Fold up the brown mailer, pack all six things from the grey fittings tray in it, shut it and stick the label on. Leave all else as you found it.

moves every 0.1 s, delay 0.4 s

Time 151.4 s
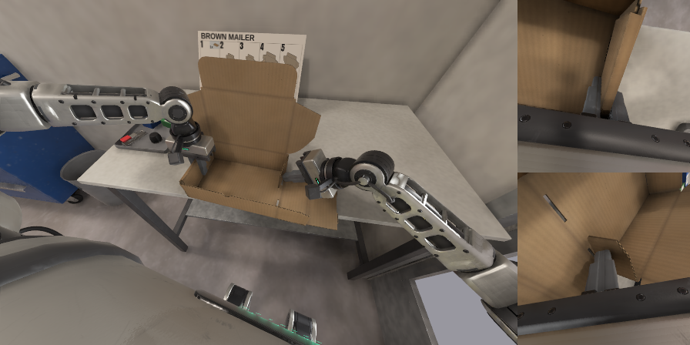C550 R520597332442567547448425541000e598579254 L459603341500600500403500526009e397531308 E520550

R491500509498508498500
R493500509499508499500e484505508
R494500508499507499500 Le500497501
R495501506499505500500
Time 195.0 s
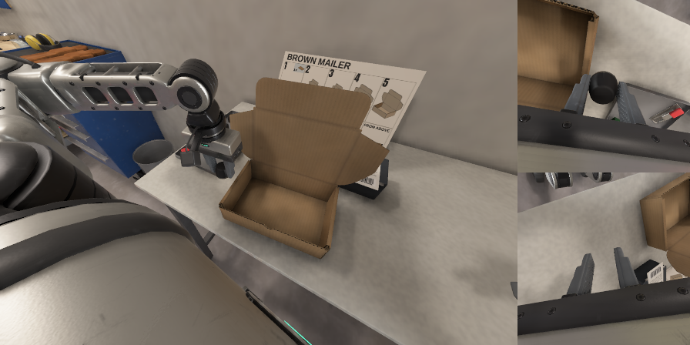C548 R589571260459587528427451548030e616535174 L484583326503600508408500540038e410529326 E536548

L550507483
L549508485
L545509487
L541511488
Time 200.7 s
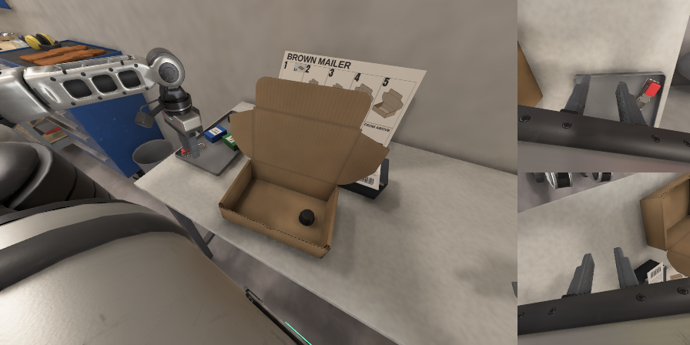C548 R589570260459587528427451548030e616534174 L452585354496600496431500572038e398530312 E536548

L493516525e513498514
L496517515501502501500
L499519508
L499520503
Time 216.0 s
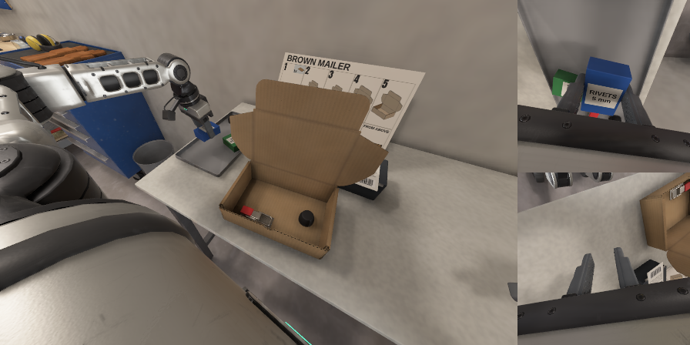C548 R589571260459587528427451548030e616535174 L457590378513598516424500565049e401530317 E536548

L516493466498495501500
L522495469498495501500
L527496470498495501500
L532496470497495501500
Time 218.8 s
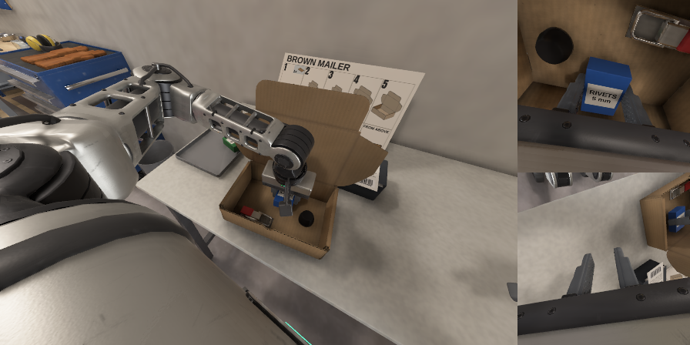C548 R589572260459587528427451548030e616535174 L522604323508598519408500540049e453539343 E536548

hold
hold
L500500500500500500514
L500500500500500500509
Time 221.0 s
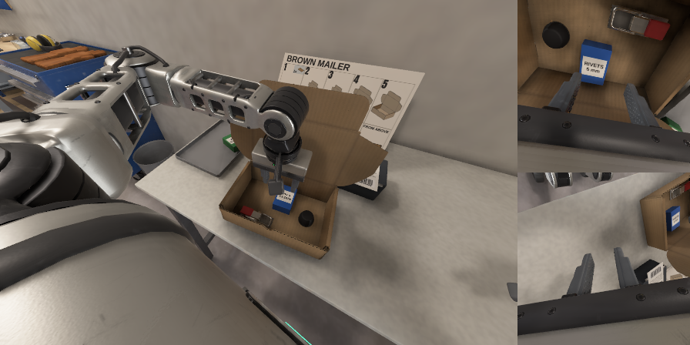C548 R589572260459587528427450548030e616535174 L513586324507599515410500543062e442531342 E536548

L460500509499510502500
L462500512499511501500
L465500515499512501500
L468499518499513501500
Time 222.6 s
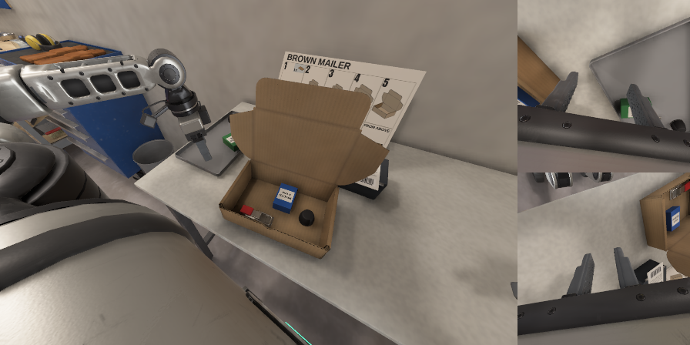C548 R589570260459587528427451548030e616535174 L463584354512599504468500595071e397529311 E536548

L509503521500518500495
L511504523501518500500e517498519
L511504524501519499500
L510505525500519499500
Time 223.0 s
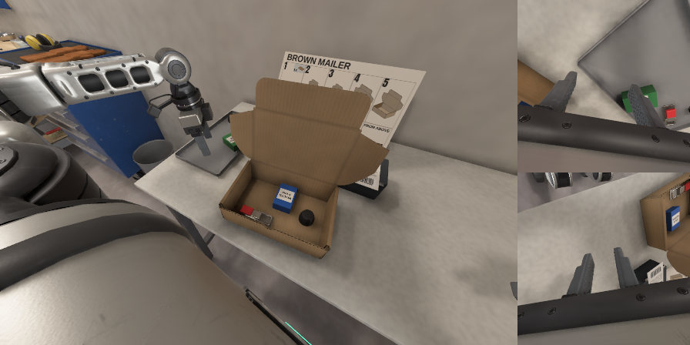C548 R589570260459587528427451548030e616535174 L465586362513599500493501600074e401530317 E536548

L511505525500519500500
Re501500500 L513504524501519500500e523499519
L512504522501518499500
L510504521501517499500
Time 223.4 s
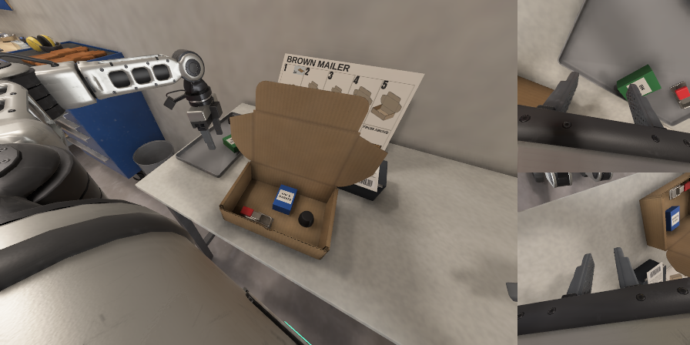C548 R589572260459587528427450548030e616535174 L469589372513599496521501598069e409531325 E536548

L509507517500516500500
L509507515500515500500
L507507511500514500500
L504508508501513500500
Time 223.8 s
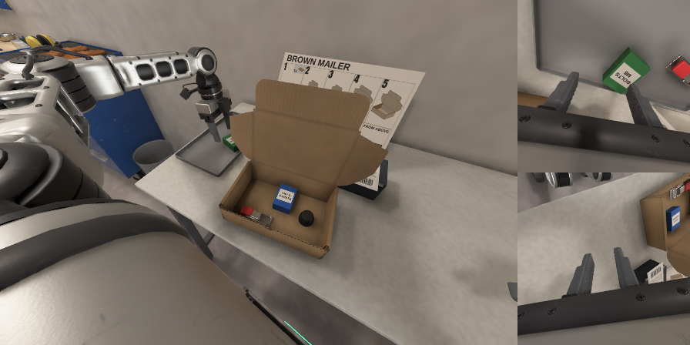C548 R589571260459587528427451548030e616534174 L474590381513599493546500589069e418531332 E536548

L503509505501512500500
L503511504500511500500
L503512502500509500500
L502513501500506500500
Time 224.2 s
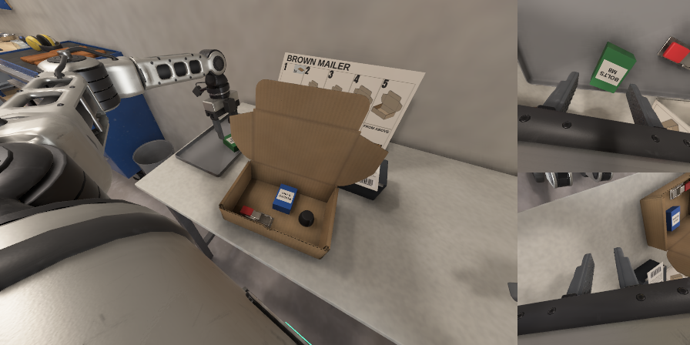C548 R589571260459587528427451548030e616534174 L477593386511599491564500577069e425532336 E536548

L501513501500503500500
L500514501
L500515501
L500514500
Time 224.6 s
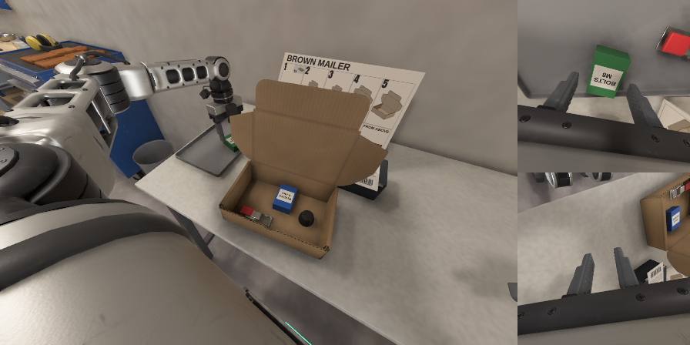C548 R589571260459587528427451548030e616534174 L479598387509599489574500567069e428534338 E536548

L501511500
L500507500
L500504500
hold
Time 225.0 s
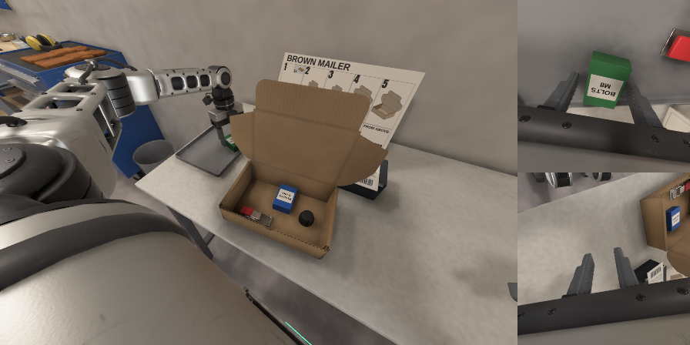C548 R589571260459587528427451548030e616534174 L479604388509599489575500567069e430536338 E536548

hold
hold
L500499500500500500460
L500499500500500500460
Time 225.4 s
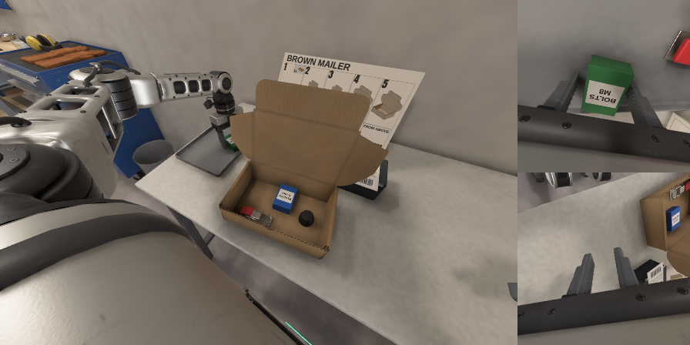C548 R589571260459587528427451548030e616534174 L479607388509599489575500567069e430537338 E536548

L500500500500500500460
L500500500500500500490
L500500500500500500490
L500500500500500500490
hold
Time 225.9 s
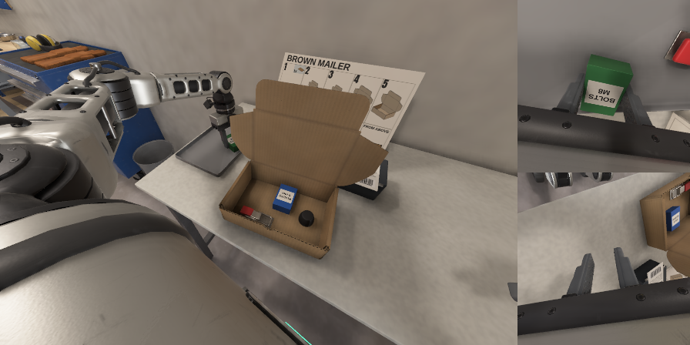C548 R589571260459587528427451548030e616534174 L479606388509599489575501567049e430537338 E536548

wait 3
L500494500
L500487500501498500500
L500480500501497500500e495490499
L500478499500496500500
L499480498499496500500
L498485497500495500500
L497488495500493500500
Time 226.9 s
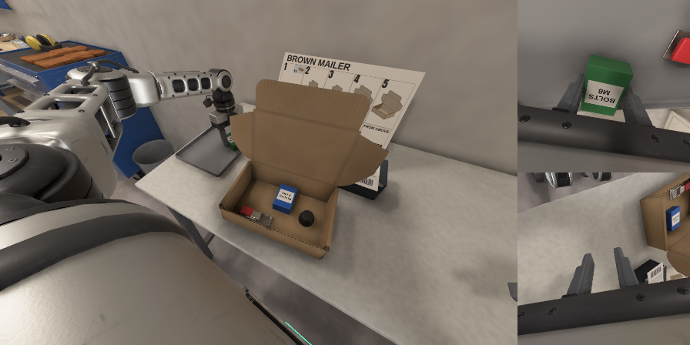C548 R589571260459587528427451548030e616535174 L479603387509599490573500568050e429535338 E536548

L496490492500491500500
L494491489500489500500
L493491486500487500500
L491491483500485500500
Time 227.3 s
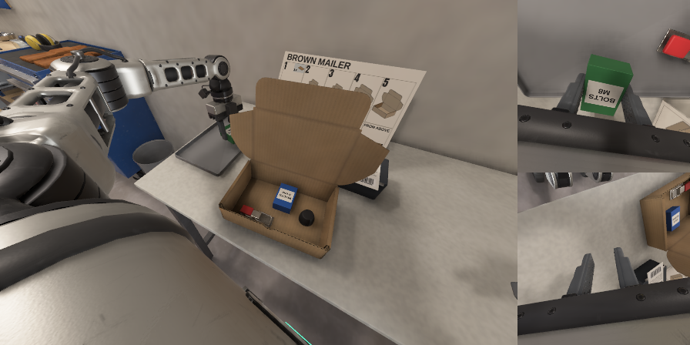C548 R589570260459587528427451548030e616534174 L478595386510599491568500573050e426532337 E536548

L490492481500484500500
L489493479499483500500
L489494478499483500500
L489495478500482500500
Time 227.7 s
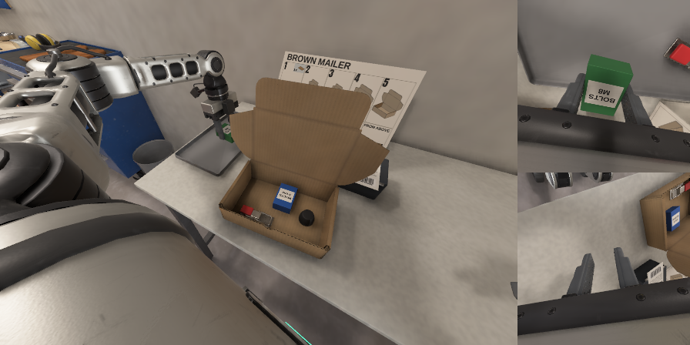C548 R589570260459587528427451548030e616534174 L475591381511599493555500584050e419531332 E536548

L489495478500481501500
L489495478499481501500
L489495479499481500500
L490495480500482500500
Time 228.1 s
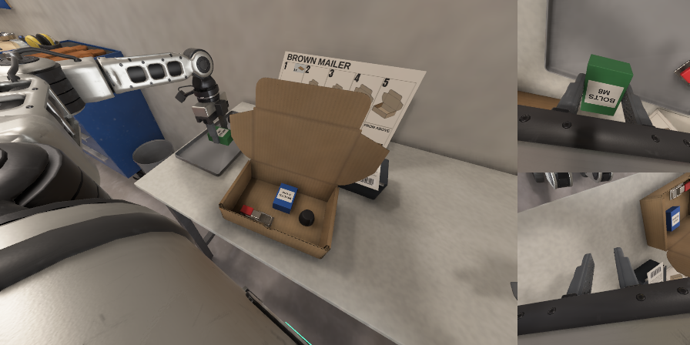C548 R589570260459587528427451548030e616534174 L471589372513599496532500595050e409530325 E536548

L491495481500483500500
L493495483500483500500
L494495486500484500500
L497495487499485501500
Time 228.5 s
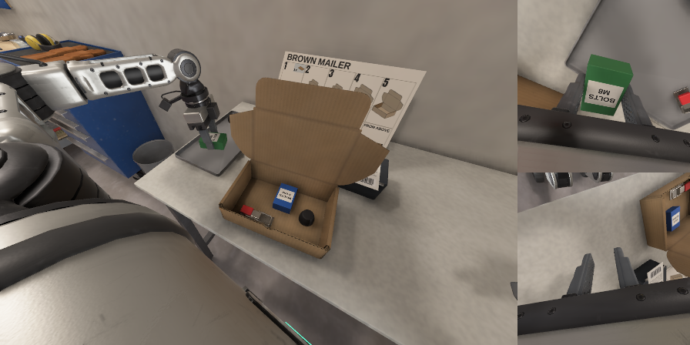C548 R589570260459587528427451548030e616534174 L466587363513599499504500600050e402530318 E536548

L500496487499485501500
L504496486500485500500
L507496483500484500500
L511496481500484500500
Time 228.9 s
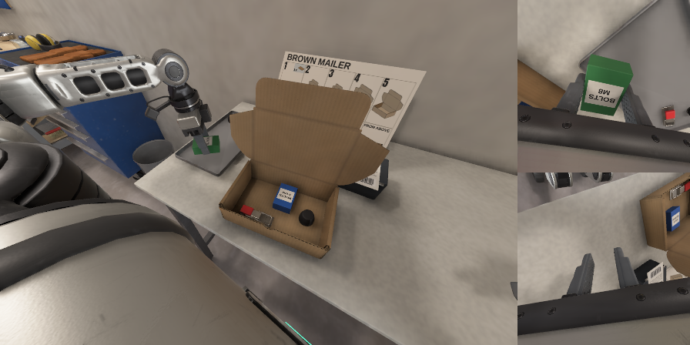C548 R589570260459587528427451548030e616534174 L463585357512599503479500598050e398530312 E536548

L515497481500484500500
L518497481499484500500
L520498480499484500500
L522498480500484500500
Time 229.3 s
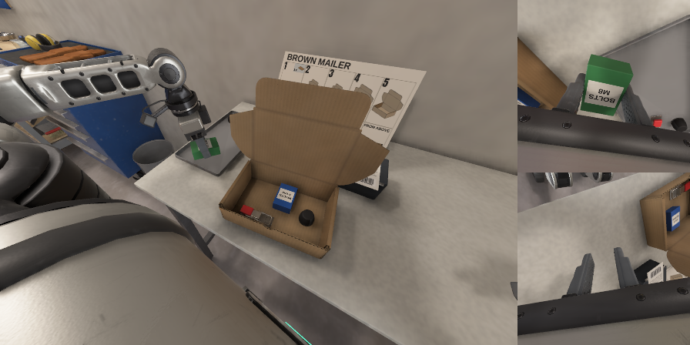C548 R589570260459587528427451548030e616534174 L465584350511599505457500590050e397529311 E536548

L523498480500485500500
L523498481500485499500
L524499482500486499500e518497520
L525499484500487500500
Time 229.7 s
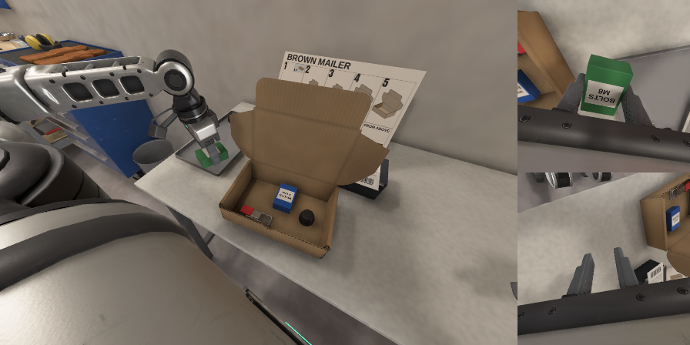C548 R589570260459587528427451548030e616534174 L473583342509599507437500578050e400529315 E536548

L527500487500487500500
Re501500500 L531501490500487499500e533498527
L535501494501487499500
L535502498501489499500
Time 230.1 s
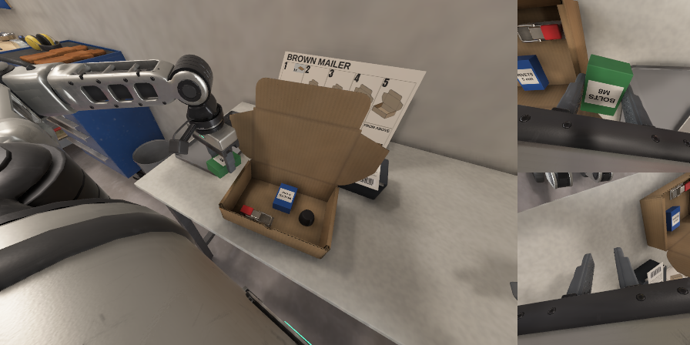C548 R589571260459587528427451548030e616534174 L483583334508599509422500563050e408530324 E536548

L531505499500491499500
L521507500500494499500
L512510500
L505518501
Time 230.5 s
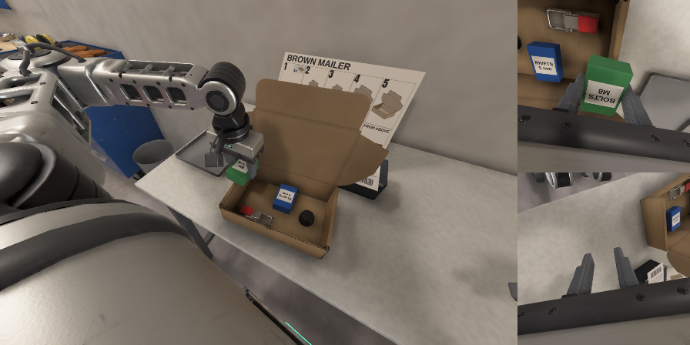C548 R589571260459587528427451548030e616534174 L496583330506599512412500547050e424529335 E536548

L503525501
L502527501
L502525500
L501521500
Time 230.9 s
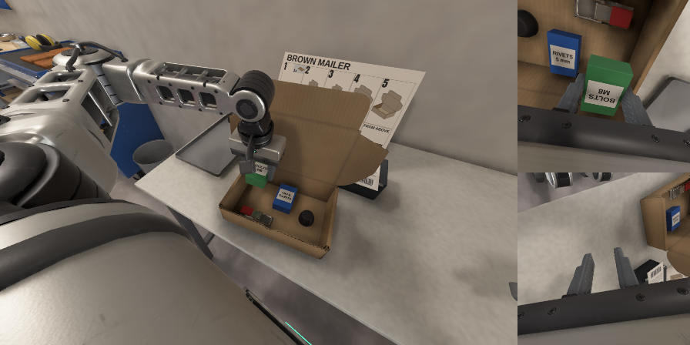C548 R589571260459587528427451548030e616534174 L505588330506599512409501540050e431531339 E536548

L500517499
L500514499
L500512499
L500509500
